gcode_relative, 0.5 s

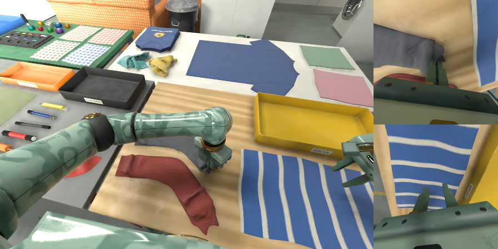R 354 -375 981, 0 0 -100, 95 31 0, 33. L 373 -30 885, -6 -9 -99, -60 -79 11, 3. Base. Head 10 52. Camera 127 12 1406, 61 11 -79, 17 -99 0

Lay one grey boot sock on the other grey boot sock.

T2 G91 G1 X11.6 Y15.3 Z10.9 A-10.6 B7.9 C-0.8 S0.3
